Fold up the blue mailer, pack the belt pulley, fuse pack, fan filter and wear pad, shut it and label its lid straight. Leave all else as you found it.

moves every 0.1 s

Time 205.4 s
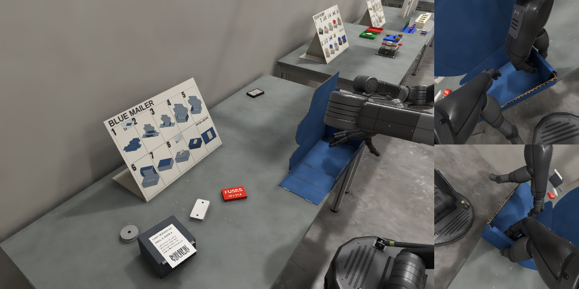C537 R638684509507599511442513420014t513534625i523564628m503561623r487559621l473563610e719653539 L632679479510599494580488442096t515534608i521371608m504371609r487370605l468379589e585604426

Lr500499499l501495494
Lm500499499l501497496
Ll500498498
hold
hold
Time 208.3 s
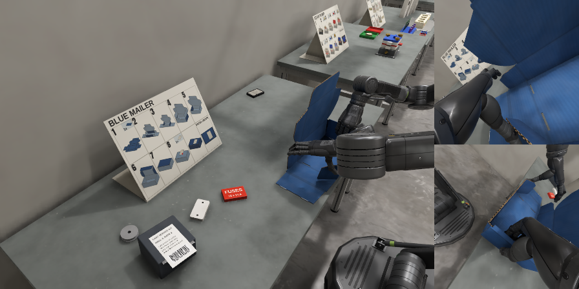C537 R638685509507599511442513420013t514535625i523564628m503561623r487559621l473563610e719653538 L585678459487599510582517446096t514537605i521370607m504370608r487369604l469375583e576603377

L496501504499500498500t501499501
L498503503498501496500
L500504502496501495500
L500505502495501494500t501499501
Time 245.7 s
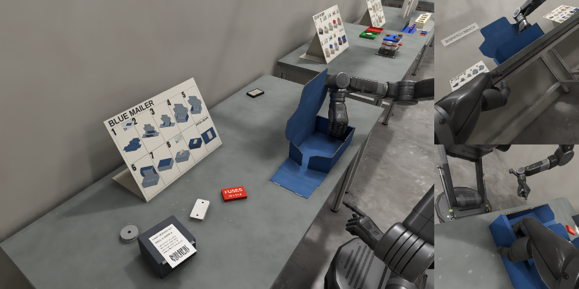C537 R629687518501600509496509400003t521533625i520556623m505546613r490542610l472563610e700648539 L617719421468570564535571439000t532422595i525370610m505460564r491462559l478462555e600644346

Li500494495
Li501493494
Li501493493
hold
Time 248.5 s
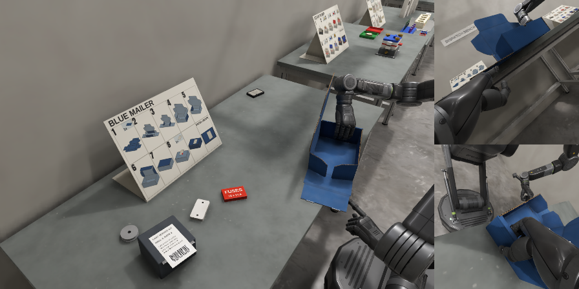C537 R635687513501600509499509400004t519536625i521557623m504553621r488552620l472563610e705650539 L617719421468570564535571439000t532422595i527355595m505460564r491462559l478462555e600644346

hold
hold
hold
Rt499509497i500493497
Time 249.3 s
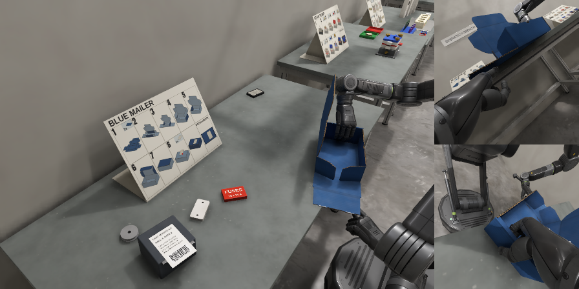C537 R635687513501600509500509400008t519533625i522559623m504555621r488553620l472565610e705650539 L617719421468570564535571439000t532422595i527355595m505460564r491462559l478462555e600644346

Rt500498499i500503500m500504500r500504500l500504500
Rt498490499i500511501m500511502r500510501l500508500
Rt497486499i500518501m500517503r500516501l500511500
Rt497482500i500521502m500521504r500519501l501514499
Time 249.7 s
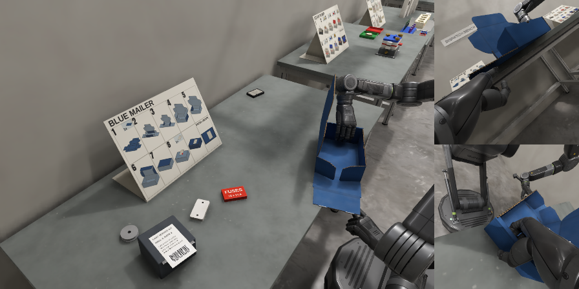C537 R635687513501600509500509400033t517523624i522573625m504568624r488566621l472574610e705650539 L617719421468570564535571439000t532422595i527355595m505460564r491462559l478462555e600644346

Rt498482500i499521501m500521502r500521501l500517499
Rt498482500i499519500m500521501r499522501l500515499
Rt499481500i500519500m500520500r499522500l500514497
Rt499481500i500516499m500519500r500520500l500512496
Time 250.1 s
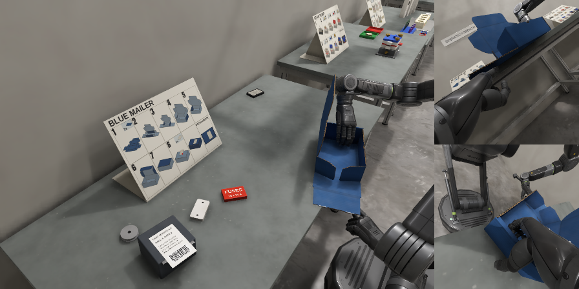C537 R635687513501600509500509400082t515500625i521599626m504594625r487593622l472594608e705650539 L617719421468570564535571439000t532422595i527355595m505460564r491462559l478462555e600644346

Rt500484499m500515500r500514499l500512494
Ri500504499r500509500l499509495
Rr500506500
hold
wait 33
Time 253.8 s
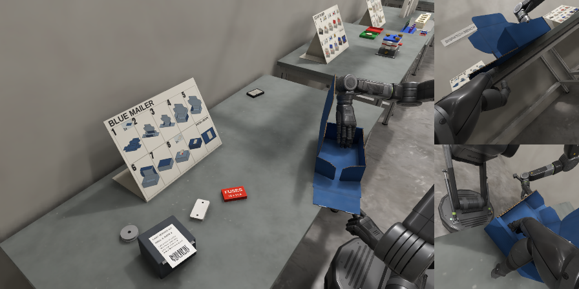C537 R635687513501600509500509400096t515488623i521605624m504606625r488607622l472601604e705650539 L617719421468570564535571439000t532422595i527355595m505460564r491462559l478462555e600644346

R501497501499501501500
R501493501499503501500
R501488501498506501500
R501483501497509500500
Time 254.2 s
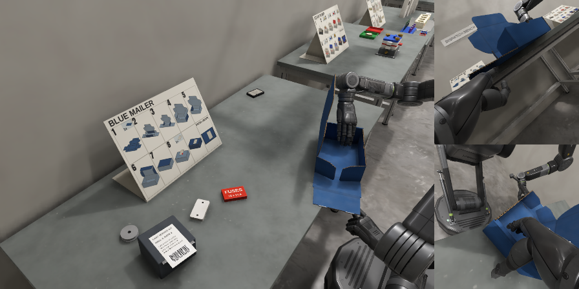C537 R635683513500600507494507400096t515488623i521605624m504606625r488607622l472601604e706650540 L617719421468570564535571439000t532422595i527355595m505460564r491462559l478462555e600644346

R502479501496511500500
R502477501496511501500
R501477500496511501500
R500475498495511501500
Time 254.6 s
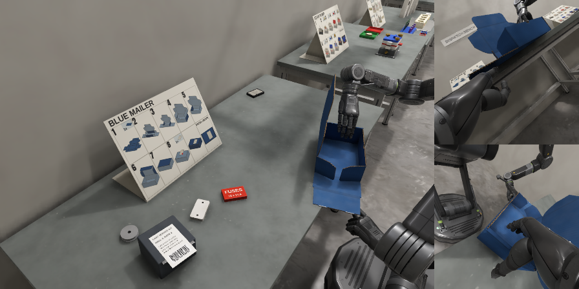C537 R635674513500600501479501402096t515488623i521605624m504606625r488607622l472601604e709648541 L617719421468570564535571439000t532422595i527355595m505460564r491462559l478462555e600644346

R499475497495511501500
R498477495495511502500
R496483492495509502500
R494489488494506502500
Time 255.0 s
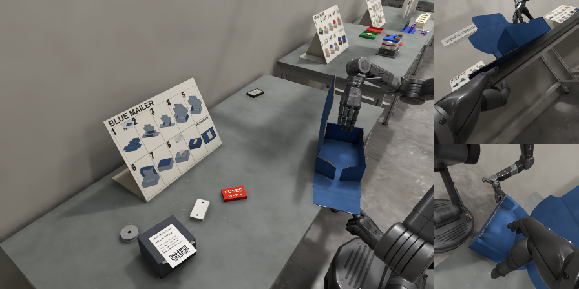C537 R634666510497600495466494406096t515488623i521605624m504606625r488607622l472601604e711648542 L617719421468570564535571439000t532422595i527355595m505460564r491462559l478462555e600644346

R491493482493504502500
R488495475493503502500
R486496470494502503500
R484496467494502503500
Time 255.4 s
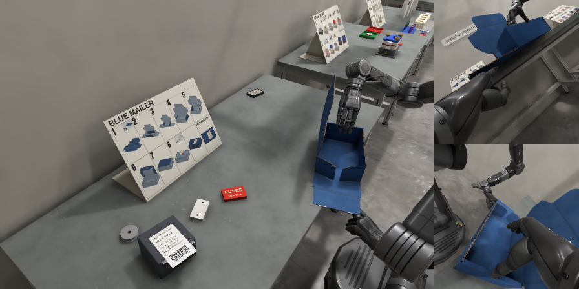C537 R629664499493599486463484409096t515488623i521605624m504606625r488607622l472601604e708651539 L617719421468570564535571439000t532422595i527355595m505460564r491462559l478462555e600644346

R484497467494502502500
R484499469494501502500
R485501469495501502500
R485501468496501502500
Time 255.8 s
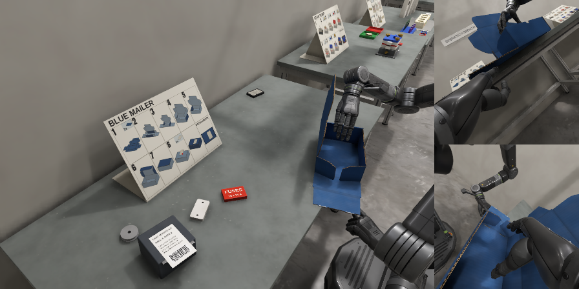C537 R623664488491597479461477411096t515488623i521605624m504606625r488607622l472601604e702655534 L617719421468570564535571439000t532422595i527355595m505460564r491462559l478462555e600644346

R485502466496500502500
R485503466496500502500
R485505467496500502500
R486505468496500502500
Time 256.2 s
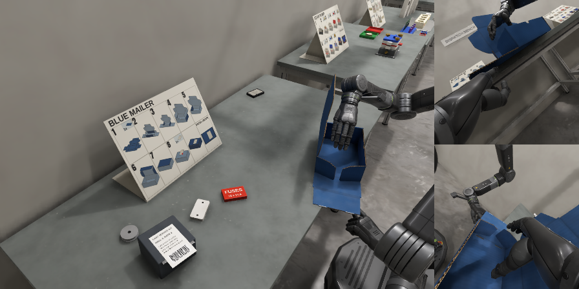C537 R615666472488596474462471412096t515488623i521605624m504606625r488607622l472601604e695658527 L617719421468570564535571439000t532422595i527355595m505460564r491462559l478462555e600644346

R487506471496500502500
R488508475496500502500
R490511480497500502500
R492514484497500502500
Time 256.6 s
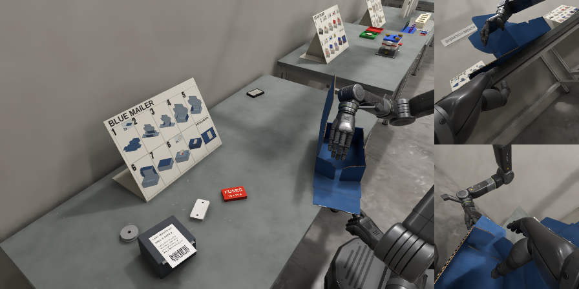C537 R610670462486594469463467413096t515488623i521605624m504606625r488607622l472601604e691661521 L617719421468570564535571439000t532422595i527355595m505460564r491462559l478462555e600644346

R494517489
R497518493
R499514497
R500507500
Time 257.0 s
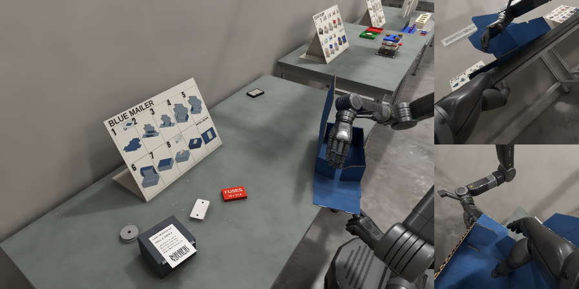C537 R609676459486594468463465414096t515488623i521605624m504606625r488607622l472601604e691664517 L617719421468570564535571439000t532422595i527355595m505460564r491462559l478462555e600644346

hold
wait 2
R502500500
R504500499500499500500
R506501499500498500500
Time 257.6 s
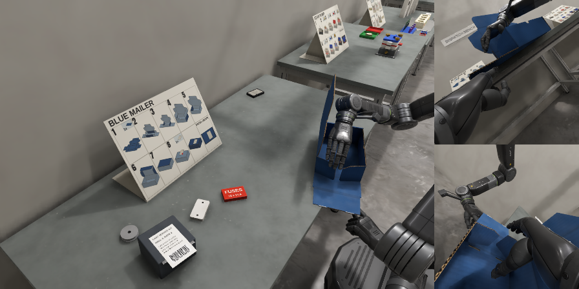C537 R609676459486594468463465414096t515488623i521605624m504606625r488607622l472601604e692664517 L617719421468570564535571439000t532422595i527355595m505460564r491462559l478462555e600644346

R506500499500498500500
R506501499500498500500
R506502499500497500500
R505503499500497500500
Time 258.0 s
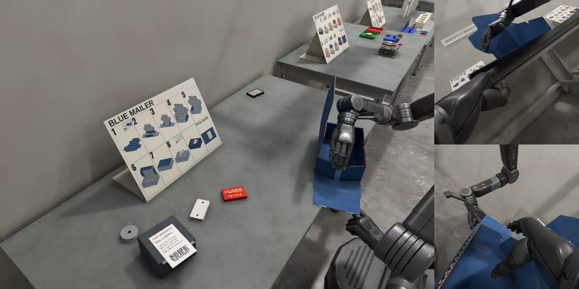C537 R612677458487594468466465413096t515488623i521605624m504606625r488607622l472601604e693665517 L617719421468570564535571439000t532422595i527355595m505460564r491462559l478462555e600644346

R505503500500497499500
R504503500
R502505500500499500500
R501506500
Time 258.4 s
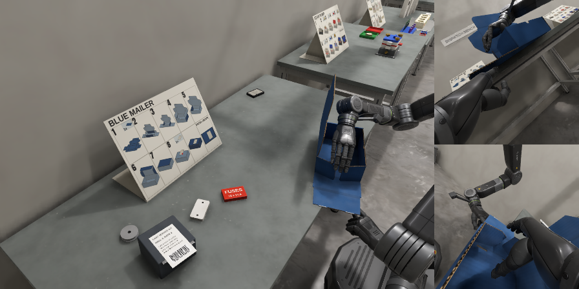C537 R613679458488594468469466412096t515488623i521605624m504606625r488607622l472601604e693665517 L617719421468570564535571439000t532422595i527355595m505460564r491462559l478462555e600644346

R501506501
R501505501
R501505501
R501505500
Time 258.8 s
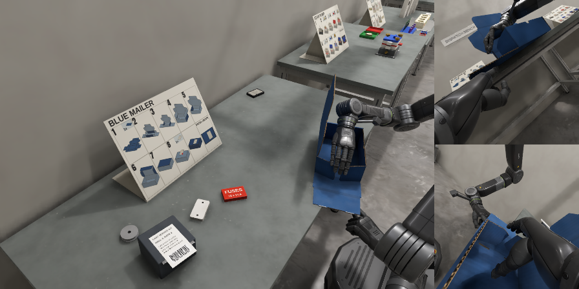C537 R613681458488594468469465412096t515488623i521605624m504606625r488607622l472601604e694666517 L617719421468570564535571439000t532422595i527355595m505460564r491462559l478462555e600644346

R501506500
R500506500
R500505501
R500503501
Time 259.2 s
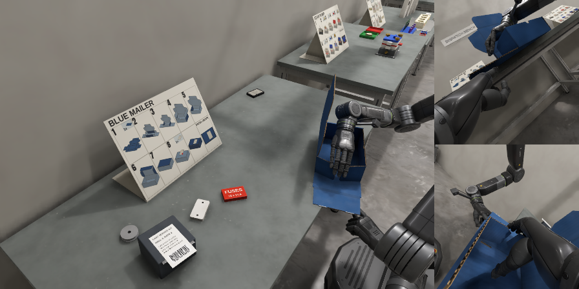C537 R613684458488594468469465412096t515488623i521605624m504606625r488607622l472601604e695666516 L617719421468570564535571439000t532422595i527355595m505460564r491462559l478462555e600644346

R501503501l500503499
R501503501l500503498
R500504500l499503498
R500503500
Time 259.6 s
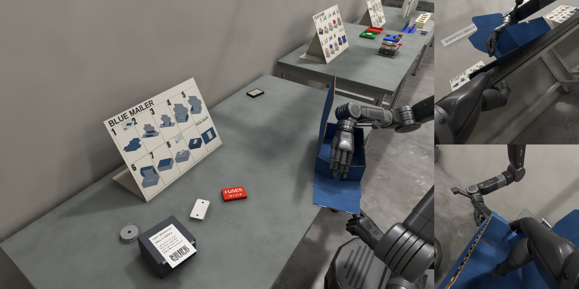C537 R613685458488594468469465412096t515488623i521605624m504606625r488607622l472605602e695667516 L617719421468570564535571439000t532422595i527355595m505460564r491462559l478462555e600644346

R500502500l499502499
R501503501l500499501
R501504501
R500505501
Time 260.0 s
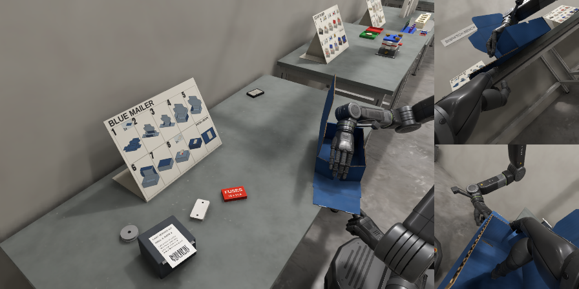C537 R613685458488594468469466411096t515487623i521605624m504606625r488607622l472606601e695667516 L617719421468570564535571439000t532422595i527355595m505460564r491462559l478462555e600644346

R500500501
hold
Rl500498501
hold
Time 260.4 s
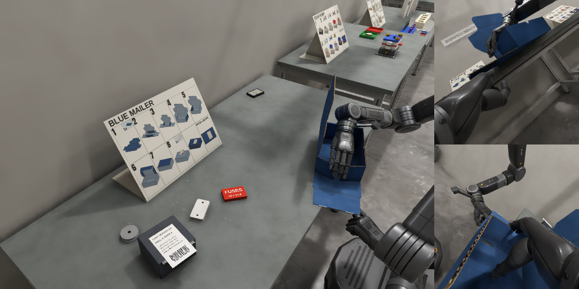C537 R613685458488594468469466411096t515487623i521605624m504606625r488607622l472605602e695667516 L617719421468570564535571439000t532422595i527355595m505460564r491462559l478462555e600644346

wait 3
R500502501l500499501
R501503501
hold
R501504501
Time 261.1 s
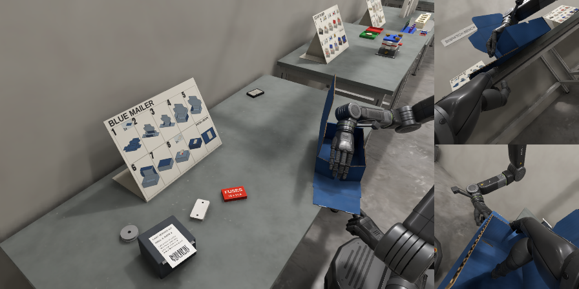C537 R613685458488594468469466411096t515488623i521605624m504606625r488607622l472604602e695667516 L617719421468570564535571439000t532422595i527355595m505460564r491462559l478462555e600644346

hold
hold
Rm500486500r500492501l500489506
Ri501489503m500480501r499480503l500488506
Ri502480504m499483502r497480503
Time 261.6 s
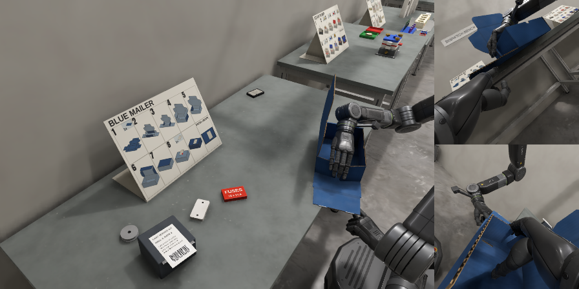C537 R613685458488594468469466411092t515488623i522599626m504591626r487594624l472595607e695667516 L617719421468570564535571439000t532422595i527355595m505460564r491462559l478462555e600644346

Ri502480504m499487502r497480501l499497501
Rt501500500i502480502m499487502r499480499l499499500
Rt501499500i501480500m500486501r501481498l500499500
Rt501498499i500480498m500486499r501483498l500499500
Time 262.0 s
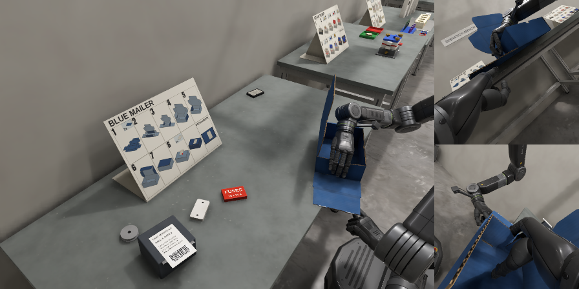C537 R613685458488594469469466411070t515488623i524571629m503575628r486570623l472590609e695667516 L617719421468570564535571439000t532422595i527355595m505460564r491462559l478462555e600644346

Rt501496498i499480497m501485498r502485498l501500500
Rt501495498i497480495m501485497r502486497
Rt501497499i498494498m501486497r501489497
Rt501496499i498501499m501488497r501486495l501501500
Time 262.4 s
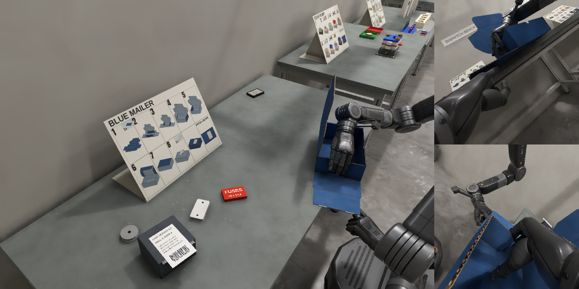C537 R613685457488594469469466411053t515487622i521552625m504558625r488555621l472589609e695667516 L617719421468570564535571439000t532422595i527355595m505460564r491462559l478462555e600644346

Ri500504500r501486495
Ri500498498r502487495
Rm500499500r501494498
Ri500497499r501504502
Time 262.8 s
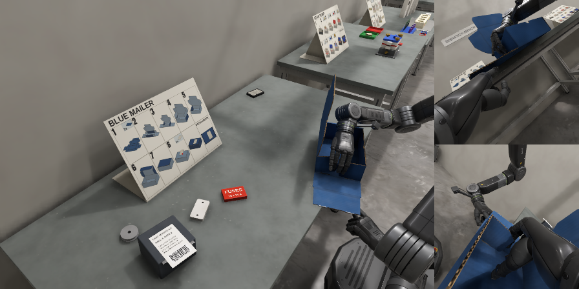C537 R613685457488594469469466411050t515487623i521552624m504552624r489542616l473589609e695667516 L617719421468570564535571439000t532422595i527355595m505460564r491462559l478462555e600644346

Rr500514506
Rr501514505
Rr499513503
Rr499501500
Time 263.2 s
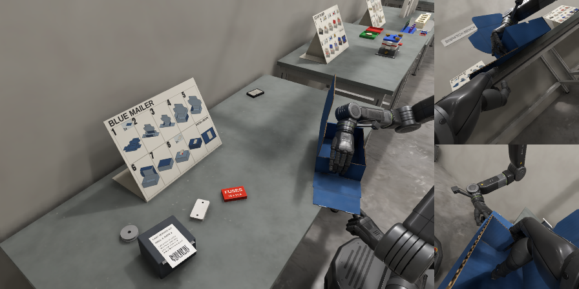C537 R613685457488594468469466411050t515487623i521552624m504552624r489558622l473589609e695667516 L617719421468570564535571439000t532422595i527355595m505460564r491462559l478462555e600644346

Rr498496499
L500499502
Rr500496499 L501499505501500501500
Rr500497498 L501499509502499502500
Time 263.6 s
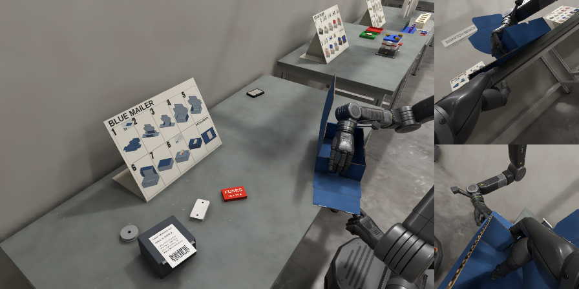C537 R613685457488594469469466411050t515487623i521552624m504552624r488553621l473589609e695667516 L617719422467569564535572440000t532422595i527355595m505460564r491462559l478462555e600645346

Rr501497498 L501498511502498503500
Rr500497497 L502496511
L502492506499500501500
Rr500499499 L501488500497501499500i501498498
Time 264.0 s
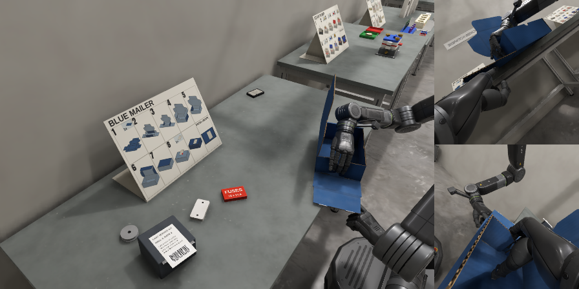C537 R613685457488594469469466411050t515487623i521552624m504552624r488551618l473589609e695667516 L618717425464568564534573441000t532422595i526355595m505460564r491462559l478462555e600646348

Rr500501502 L501484497495501498500i501497496
Rr500503504 L501484497494501497500i501497496
Rr500502502 L501485497494502497500i500497495
L501485497494502496500
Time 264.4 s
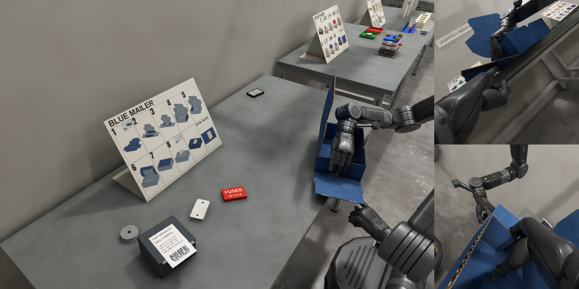C537 R613685457488594468469466411050t515487623i521552624m504552624r488553621l473589609e695667516 L618711423469575558535566434000t532422595i528355596m505460564r491462559l478462555e599639343

Rr500499499 L501485498494503496500i499497495
Rr500499499 L501486499494503496500i498497495
Rr500499499 L501486500494503497500i497497495
L501486500494502497500
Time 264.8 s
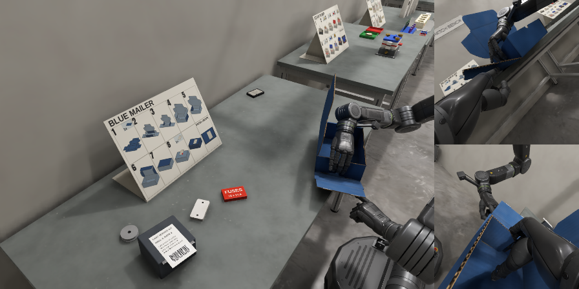C537 R613685457488594469469467411052t515485622i521552624m504552624r488553620l473589609e695667516 L619706422475581552536558427000t532422595i525357598m505460564r491462559l478462555e598631338

L500485501494503497500i499497496
L499485501494504497500i501497496
L499485502494504497500i503497496
L500486502494504497500i504497496
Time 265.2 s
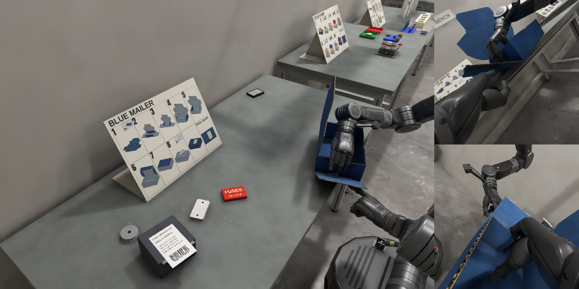C537 R613685457488594469469467411053t514483621i521552624m504552624r488552620l473589609e695667516 L619701422480587546534550420000t532422595i526359600m505460564r491462559l478462555e599623333

L500486503494504497500i505497496
L499487503494504497500i505497496
L498487504495505498500
L497488505495506498500
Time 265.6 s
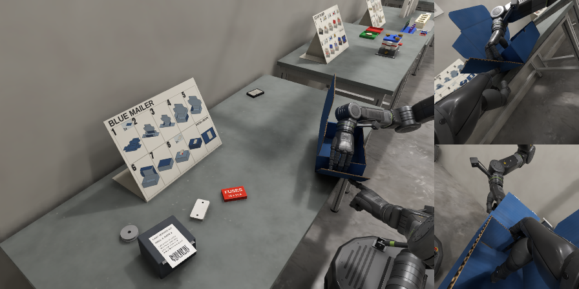C537 R613686458488594469469467411054t515482621i521552624m504552624r488552620l473589609e695667516 L618697422486591539531542415000t532422595i529359600m505460564r491462559l478462555e600616330

L497489505495507498500i500497496
L497490505495506498500i498496496
L498492505496505499500i495496495
Rl500498501 L499494504498503499500i494496495
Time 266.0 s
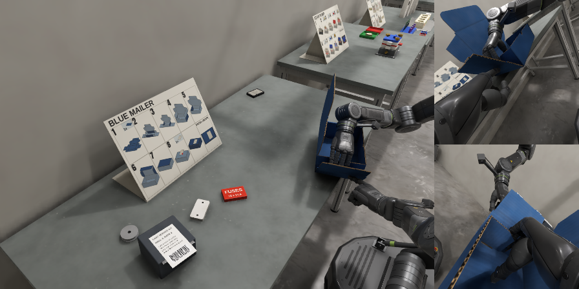C537 R613686458488594469469466411055t514482621i521552624m504552624r488552620l473589609e695667516 L618693423491593535525536410000t532422595i525360601m505460564r491462559l478462555e602611327

Rl500497501 L499496503499502500500i496497495
Rl500496501 Li499497496
Rl501496501 Li504496495
Rl501496501 Li509493492
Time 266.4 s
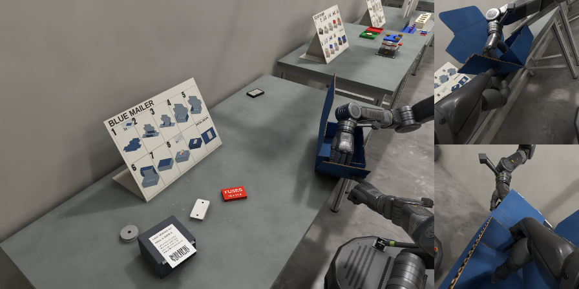C537 R613686458488594469469467411055t514482621i521552624m504552624r488552620l473583611e695667516 L617693424492594534524535410000t532422595i523360600m505460564r491462559l478462555e602611327

Rl501497501 Li510493491
Rl500496501 Li510493491
Rl500498500 Li509493491
Li506494493
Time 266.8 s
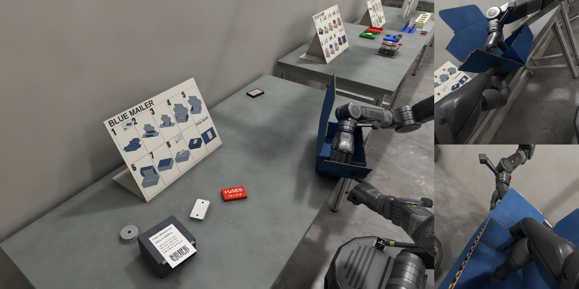C537 R613685458488594468468466411056t515480620i521552624m504552624r488552620l474578612e695667516 L617693423492594534525535410000t532422595i530357597m505460564r491462559l478462555e602611327

R500503500l500502500 Li503495493
Rl499505499 Li499494492
Li495497495
Li492496495
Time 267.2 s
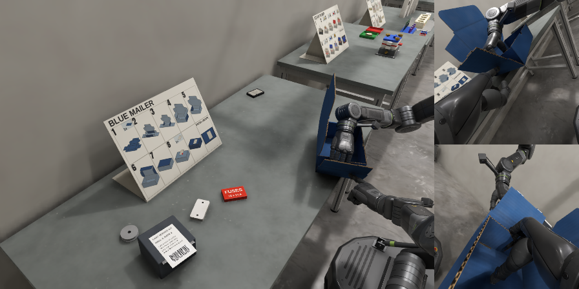C537 R613686458488594469468466411056t515480620i521552624m504552624r488553620l474577612e695667516 L618693424492594534524535409000t532422595i527357598m505460564r491462559l478462555e602611327

L500500501i492496495
Rl501500500 L499503499499500500500i493497495
Rl501497500 L499505497498500499500i499497496
R500500500498499500500l501496501 L499506496497500499500i506497496
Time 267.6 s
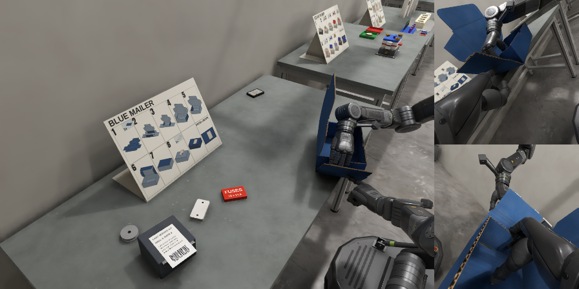C537 R613686458488594469468467411057t515480620i521552624m504552624r488553620l474575612e695667516 L617694423492594533524534409000t532422595i520355595m505460564r491462559l478462555e602611327

R500495499 L498507495497500499500i509497496
R500500501500500500500 L500498502500500500500i509497496
Li509498496
Rl500501500 L502495504i508498496
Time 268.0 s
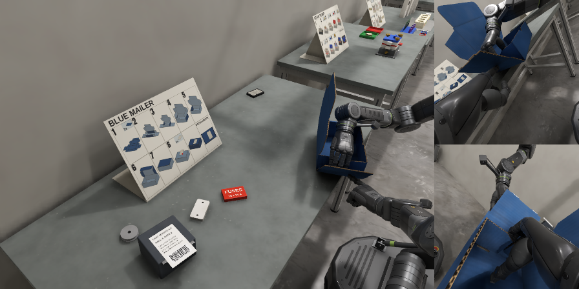C537 R613686458489594469469467411055t516482621i521551624m504552624r488552620l474572612e695666516 L617695422492594532525533409000t532422595i530354594m505460564r491462559l478462555e602611327

Ri500501500 Li506498496
Ri500502500 Li501497495
Ri499504501 Li495496495
Ri499504501m499501499 L502501500i492496495
Ri499504502 L502503500499500500500i492496495
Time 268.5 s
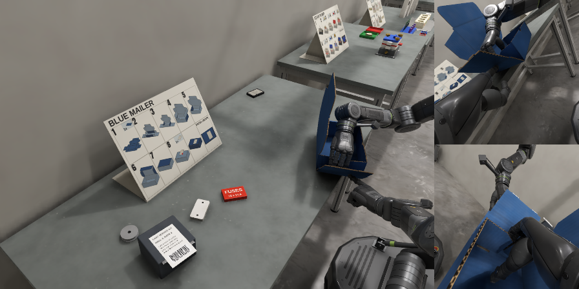C537 R613686458489594469469467411055t515482621i520552624m504552623r488552620l474573612e695666516 L618695422492594532525533409001t532422595i526353593m505460564r491462559l478462555e602611327

Ri500504502 L502504500498500500500i492497495
R500499500i501503502 L502505501498500500500i496497495
R500494500i503502501 L502505501498500499500i501497495
R501488501 L502504501498500499500i508497496
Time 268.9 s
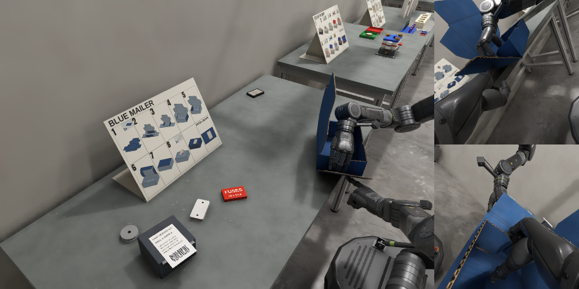C537 R613684458489594469469467411056t515482621i522554625m503553623r488552620l474573612e695666516 L618697422493595529525530408001t532422595i522352590m505460564r491462559l478462555e601612328

R501479502i500496498m501499501 L501502501i509497496
R501500501i499496498 L501499501500500500500i509498496
R500508500i499498499 Li509500499
Li505505506
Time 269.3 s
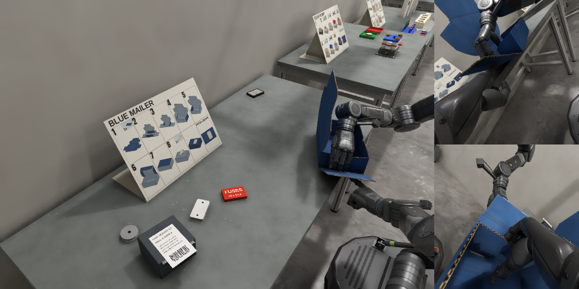C537 R613684458489594469469467411054t515482621i521550623m504552624r488552620l474573612e694666517 L618698422494596529525530408002t532422595i533351589m505460564r491462559l478462555e601613328

Ri499502501 Li499508510
Ri499502501 Li492507510
Ri500501500 Li490507509
Li491504505
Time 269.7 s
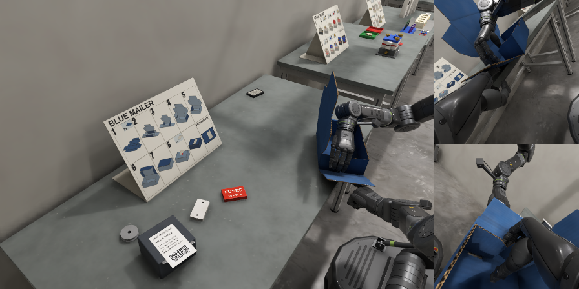C537 R613684458489594469469467411055t515483621i521553625m504552624r488552620l474573612e694666517 L618697422494595529525530408000t532422595i527359600m505460564r491462559l478462555e601613328

Ri500499500 Li497500499
Li502496496
Li505495494
Li507495493
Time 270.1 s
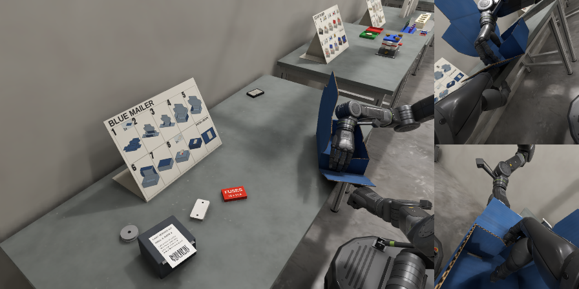C537 R613684458489594469469467411054t515483621i521552625m504552624r488552620l474573612e694666517 L618697422494595529525530408000t532422595i527357598m505460564r491462559l478462555e601613328

Li506497496
Li503497496
Li499497496
Li495497495
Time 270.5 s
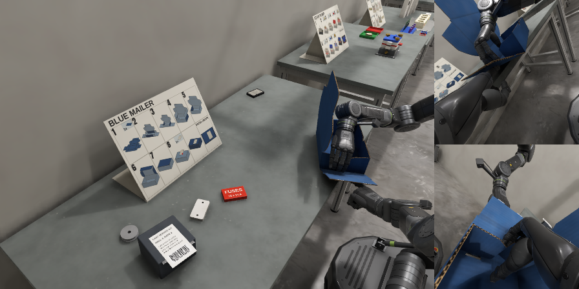C537 R613684458489594469469467411054t515483621i521552625m504552624r488552620l474573612e694666517 L618697422494595529525530408000t532422595i530355595m505460564r491462559l478462555e601613328

Li492497495
Li491498497
Li493502503
Li498506507
